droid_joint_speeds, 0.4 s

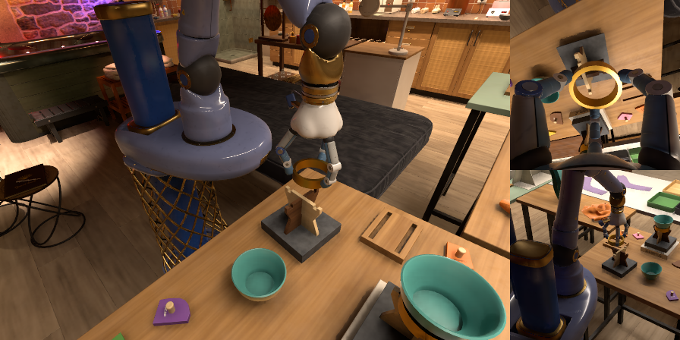R joints 7 13 -10 121 3 47 -44, 412 -102 167, 0 1 -100, 91 41 0, 74, tips 0 -44 146, 40 23 147, -39 22 147. Torso joints 583. Base. Camera 544 -535 488, -43 69 -59, 87 50 -5

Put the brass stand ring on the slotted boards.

[0.12, 0.11, -0.03, 0.06, 0.05, -0.17, -0.18, 0.59, 0.000, 0.000, 0.000, 0.000, 0.000, 0.000, 0.000, 0.000, 0.000, 0.000, 0.000, 0.000, 0.000]
